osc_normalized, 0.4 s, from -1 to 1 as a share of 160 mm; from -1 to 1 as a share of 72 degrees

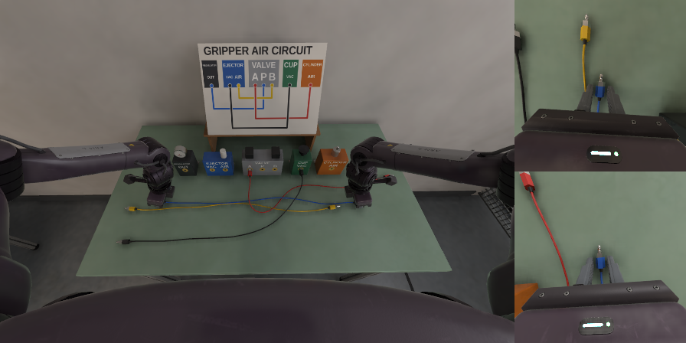R 462 -381 17, 0 -34 -94, -100 0 0, 25. L 465 365 16, 1 34 -94, 100 -6 0, 25. Base. Head 0 56. Camera 128 0 709, 56 0 -83, 0 -100 0

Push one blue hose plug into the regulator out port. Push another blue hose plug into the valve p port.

[0.000, 0.000, 0.000, 0.000, 0.002, 0.000, 0.99, 0.000, 0.000, 0.000, 0.000, 0.000, 0.000, 0.99, 0.000, 0.000, 0.000, 0.000, 0.000]
